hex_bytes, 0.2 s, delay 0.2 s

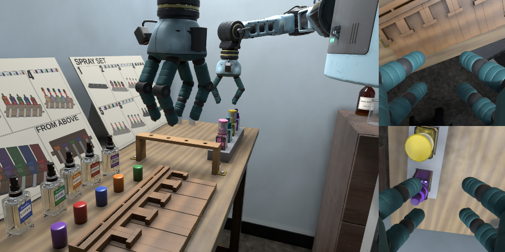R 133 163 948, 1 100 0, -99 1 15, 38, tips 18 -27 131, 19 27 131, -19 27 131, -19 -27 131. L -18 95 423, 0 100 0, 67 0 74, 32, tips 19 24 131, 19 -24 131, -19 -24 131, -19 24 131. Base. Camera 301, 1 27 96, 100 -4 0

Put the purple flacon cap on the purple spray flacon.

68898B80C80E80E9A2A96800800800800800800800800800800800800800800800800800800B65800800800800800800800800800800800800800800800
